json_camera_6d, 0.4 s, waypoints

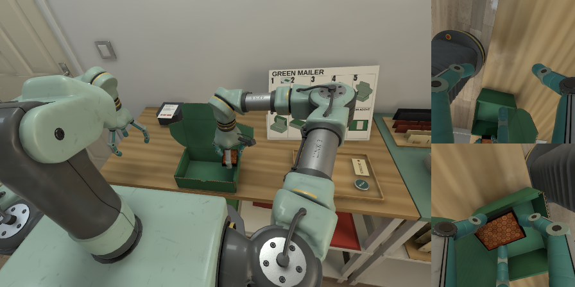R 53 52 807, 12 72 68, -90 37 -24, 57, tips 0 -37 146, 30 17 146, -34 18 146. L -313 -6 810, 11 72 68, -56 -52 64, 100, tips 0 58 147, 50 -29 146, -50 -29 146. Base. Camera 1506, -11 -72 -69
{"right": {"position": [0.053, 0.052, 0.807], "rotation": [0.425, 0.585, -0.691, -0.898, 0.371, -0.238], "gripper": 0.057, "thumb": [0.000, -0.037, 0.146], "index": [0.030, 0.017, 0.146], "middle": [-0.034, 0.018, 0.146]}, "left": {"position": [-0.313, -0.006, 0.810], "rotation": [-0.821, 0.454, -0.347, -0.561, -0.523, 0.642], "gripper": 0.100, "thumb": [0.000, 0.058, 0.147], "index": [0.050, -0.029, 0.146], "middle": [-0.050, -0.029, 0.146]}, "base": [0.000, 0.000, 0.000]}

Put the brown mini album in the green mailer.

{"right": {"position": [-0.054, 0.061, 0.843], "rotation": [0.331, 0.624, -0.708, -0.937, 0.307, -0.167], "gripper": 0.042, "thumb": [0.000, -0.020, 0.141], "index": [0.016, 0.008, 0.141], "middle": [-0.016, 0.002, 0.138]}, "left": {"position": [-0.313, -0.006, 0.810], "rotation": [-0.821, 0.454, -0.347, -0.560, -0.524, 0.642], "gripper": 0.101, "thumb": [0.000, 0.059, 0.146], "index": [0.051, -0.029, 0.146], "middle": [-0.050, -0.029, 0.146]}, "base": [0.000, 0.000, 0.000]}
